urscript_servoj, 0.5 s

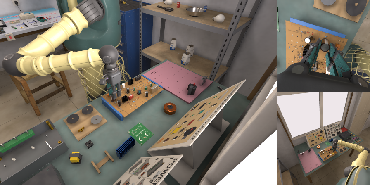R joints 123 117 62 128 79 100 -44, 372 -628 75, 0 0 -100, -84 54 -1, 25. Torso joints 582. Base. Camera 644 -1177 629, -18 71 -68, 97 24 0
servoj([2.1397, 2.0496, 1.0819, 2.2289, 1.3811, 1.7421, -0.7691])
rq_move(197)
set_torso([0.582])
set_base([0.000, 0.000, 0.0000])

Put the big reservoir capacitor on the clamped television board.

servoj([2.1357, 2.0505, 1.0655, 2.2213, 1.3762, 1.7263, -0.7741])
rq_move(219)
set_base([0.000, 0.000, -0.0002])
